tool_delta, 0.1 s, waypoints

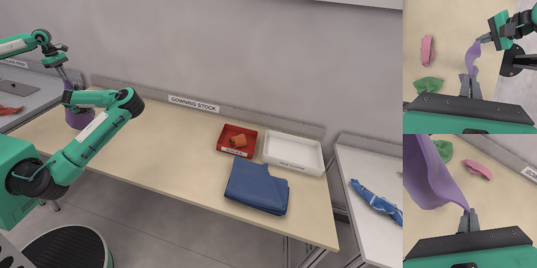R -580 694 1034, 3 74 67, 89 -32 32, 3. L -706 528 1095, 23 97 -3, -30 4 -95, 4. Base. Camera 901, 4 62 78, 100 -7 0

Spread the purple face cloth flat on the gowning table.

R499523498508494489497 L497493511501505500496 B500500500
